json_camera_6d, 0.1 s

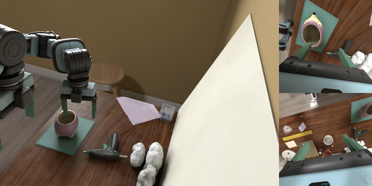R -286 78 631, -13 82 56, 27 -51 82, 110. L -213 72 983, -9 83 56, 100 9 2, 90. Camera 753, 13 -82 -56
{"right": {"position": [-0.286, 0.078, 0.631], "rotation": [-0.956, -0.252, 0.152, 0.265, -0.515, 0.815], "gripper": 0.110}, "left": {"position": [-0.213, 0.072, 0.983], "rotation": [0.038, -0.556, 0.830, 0.996, 0.092, 0.016], "gripper": 0.090}}

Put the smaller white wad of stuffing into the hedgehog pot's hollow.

{"right": {"position": [-0.286, 0.079, 0.631], "rotation": [-0.956, -0.253, 0.151, 0.265, -0.515, 0.815], "gripper": 0.110}, "left": {"position": [-0.167, 0.087, 0.971], "rotation": [0.065, -0.548, 0.834, 0.997, 0.075, -0.029], "gripper": 0.087}}
